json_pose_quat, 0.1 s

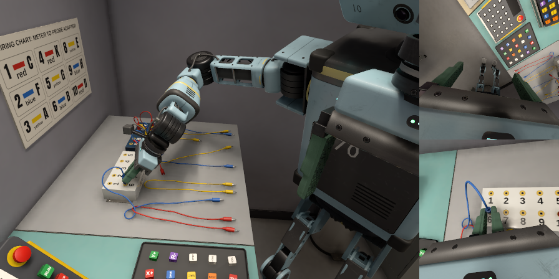R 496 -451 74, 55 -28 -79, -46 -89 0, 11. L 486 116 417, 0 -1 -100, 0 -100 1, 110. Base. Camera 696 134 587, -56 -63 -53, -77 63 7
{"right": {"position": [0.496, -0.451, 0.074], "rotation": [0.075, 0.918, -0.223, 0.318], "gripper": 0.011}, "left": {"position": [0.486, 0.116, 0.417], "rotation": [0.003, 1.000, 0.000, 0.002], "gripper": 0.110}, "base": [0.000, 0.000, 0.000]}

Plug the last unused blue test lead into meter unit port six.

{"right": {"position": [0.495, -0.451, 0.057], "rotation": [0.074, 0.919, -0.223, 0.316], "gripper": 0.000}, "left": {"position": [0.486, 0.115, 0.417]}}
